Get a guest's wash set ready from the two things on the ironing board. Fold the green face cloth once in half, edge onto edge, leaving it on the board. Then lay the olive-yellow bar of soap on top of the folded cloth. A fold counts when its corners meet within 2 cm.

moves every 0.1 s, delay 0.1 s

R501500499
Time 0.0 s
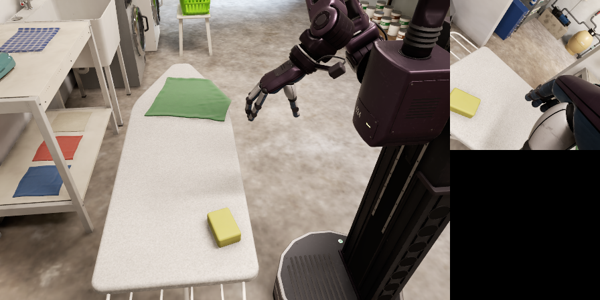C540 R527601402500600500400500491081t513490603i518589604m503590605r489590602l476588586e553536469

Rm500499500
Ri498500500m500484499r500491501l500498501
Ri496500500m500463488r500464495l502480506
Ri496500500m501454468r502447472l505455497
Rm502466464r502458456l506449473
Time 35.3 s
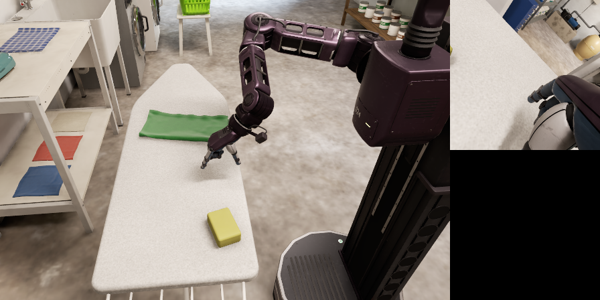C540 R498656422499600500402499483061t512490603i513589604m505537562r491534555l482533550e525588490

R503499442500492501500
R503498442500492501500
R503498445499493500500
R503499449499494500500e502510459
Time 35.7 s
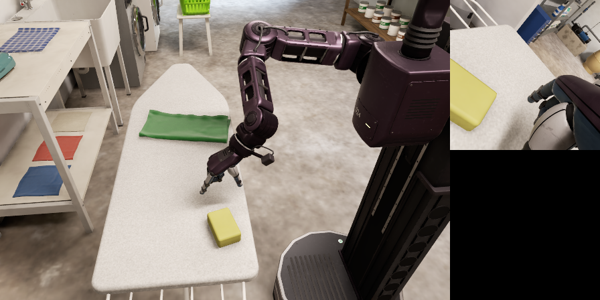C540 R498655396498600500404498471061t512490603i513589604m505537562r491534555l482533550e523587470

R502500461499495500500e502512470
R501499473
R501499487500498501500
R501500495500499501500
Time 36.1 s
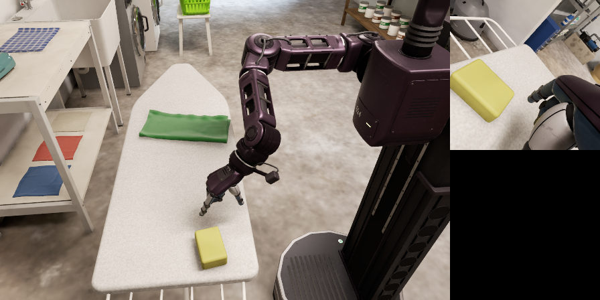C540 R499655382499600499406499466061t512490603i513589604m505537562r491534555l482533550e524591457

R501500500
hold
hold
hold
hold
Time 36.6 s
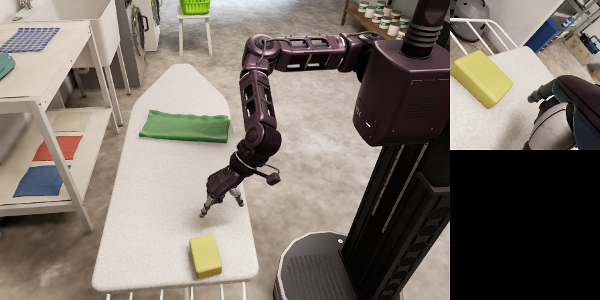C540 R499655382498600499406498465061t512490603i513589604m505537562r491534555l482533550e524591455

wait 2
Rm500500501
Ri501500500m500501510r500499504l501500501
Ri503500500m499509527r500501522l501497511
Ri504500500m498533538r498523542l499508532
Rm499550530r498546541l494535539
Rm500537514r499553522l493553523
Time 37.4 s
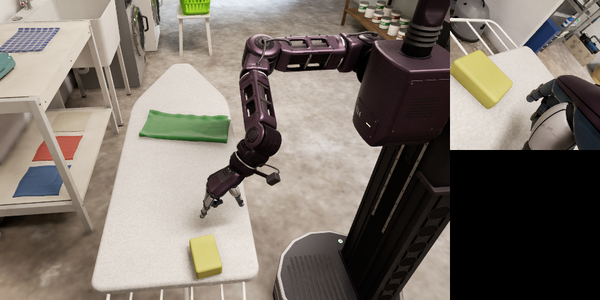C540 R499655382498600499406498465066t512489603i516589604m504547592r491536581l483530565e524591455

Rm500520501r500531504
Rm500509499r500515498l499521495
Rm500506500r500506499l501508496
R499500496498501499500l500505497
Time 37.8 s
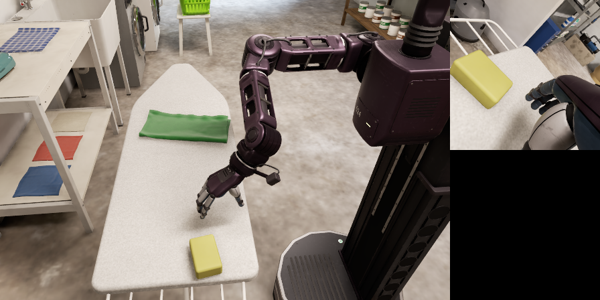C540 R499655382498600499406498465081t512490603i517589604m504586605r489586603l476583589e524591456

R495500488495501498500
R492501479491502497500e500521495
R490502472488502497500
R488502470487503497500e504538491
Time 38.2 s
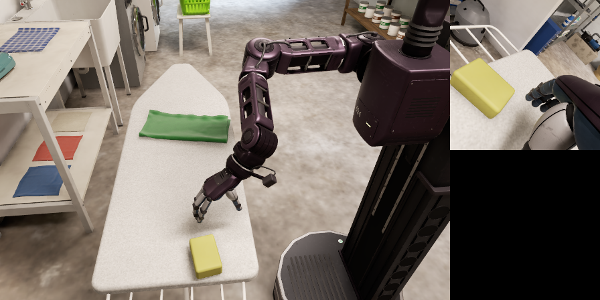C540 R497655377501600493406498467081t512490603i517589604m504590605r490590602l477585587e524595454

R488502469487503496500e506538487
R488505471487503496500e507529484
R489508471487503497500e508519482
R492512478490503498500e508516484
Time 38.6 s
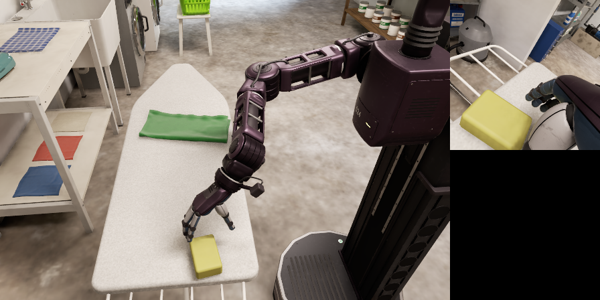C540 R493656366506597478404499471081t512490603i517589604m504590605r490590602l477585587e526608449

R497520488
R499523496498500500500
R501523499
R501517500
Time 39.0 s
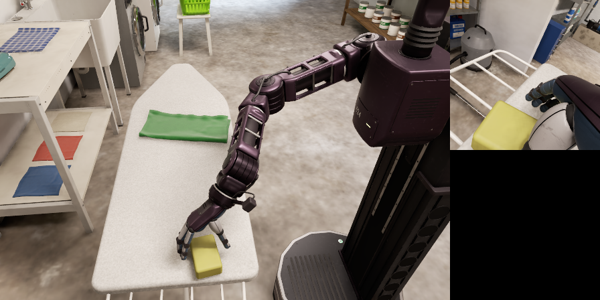C540 R490664358508594467404499473081t512490603i517589604m504590605r490590602l477585587e529614444

R501508500
hold
hold
Rt500505501i500493502m500494500r500494500l500494503
Rt500511501i500483501m500488500r500488500l500489504
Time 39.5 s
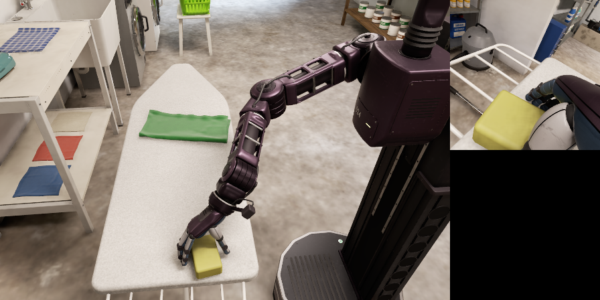C540 R490668358508594467404499473081t512490603i517589604m504590605r490590602l477585587e530616443

Rt500515501i500485501m500488500r500489500l500499500
Rt500512500i500489500m500488500r500489500l500504498
Rt500511500m500488500r500489500
Rt500503500i500498500m499500500r500493500l500492503
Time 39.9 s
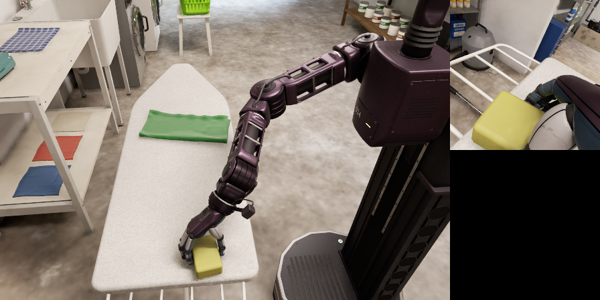C540 R490668358508594467404499473059t512503605i517573605m504576605r490577602l477581589e530616443

Rt501512500i500493500m500501500r500499500
Rt501521499i500489500m500499500r500499500
R501498500t501525497i500488499m500496499r500498500
R501493500t501525497i500486499m500495499
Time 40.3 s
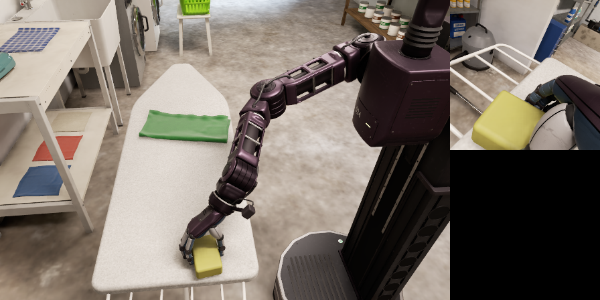C540 R490668358508594467404498473057t513504605i517572605m503574605r490572602l477575591e530616443

R501486501r500497500
R500478506t500524497i500485499
R499474512l501499500
R498476515t499524497
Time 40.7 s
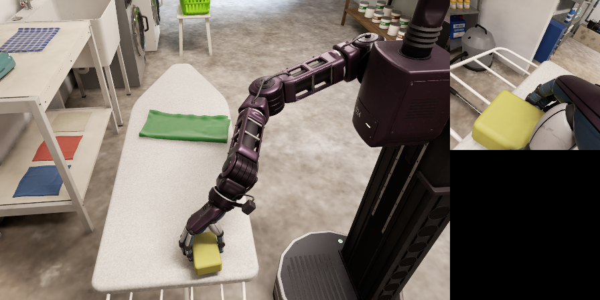C540 R490664359508594467404499473055t514505605i517573605m503573605r489572602l477575591e529614445

R498481514
R500489509
hold
hold
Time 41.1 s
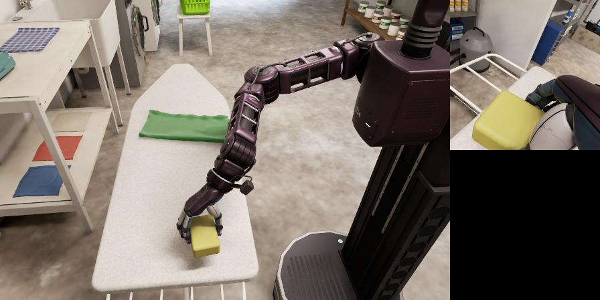C540 R489656365508594466404498473055t513505605i517573605m503573605r489572603l477575591e526609451

hold
hold
R499498511500501500500
R497498525500503500500
